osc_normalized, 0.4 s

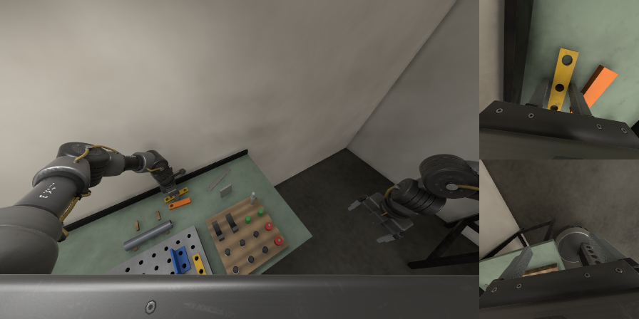R 309 -450 226, 0 0 -100, -91 -42 0, 110. L 525 347 12, 0 0 -100, -83 -56 0, 40. Base. Head 0 51. Camera 126 0 812, 63 0 -78, 0 -100 0

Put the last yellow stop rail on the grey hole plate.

[0.000, 0.000, 0.000, 0.000, 0.000, 0.000, -1.00, -0.002, 0.000, 0.025, 0.000, 0.000, 0.000, 0.75, 0.000, 0.000, 0.000, 0.000, 0.000]
